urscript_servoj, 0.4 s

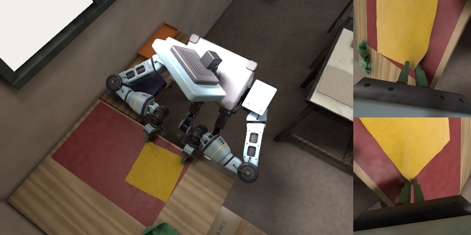R joints 95 45 -93 137 26 -98 12, 438 -186 20, 60 -13 -79, 77 -16 61, 9. L joints 94 27 -94 131 23 -99 9, 431 61 22, 64 -5 -76, -76 0 -64, 16. Torso joints 380. Base. Camera 770 235 1364, -37 -24 -90, -54 84 0
servoj([1.6538, 0.7895, -1.6307, 2.3933, 0.4614, -1.7095, 0.2125]) # right
rq_move(233) # right
servoj([1.6361, 0.4676, -1.6441, 2.2941, 0.3985, -1.7320, 0.1572]) # left
rq_move(217) # left
set_torso([0.380])
set_base([0.000, 0.000, 0.0000])

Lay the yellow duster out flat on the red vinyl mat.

servoj([1.6780, 0.8371, -1.6371, 2.4351, 0.4844, -1.6962, 0.2100]) # right
rq_move(197) # right
servoj([1.6321, 0.4712, -1.6352, 2.3485, 0.4135, -1.7798, 0.1730]) # left
rq_move(198) # left
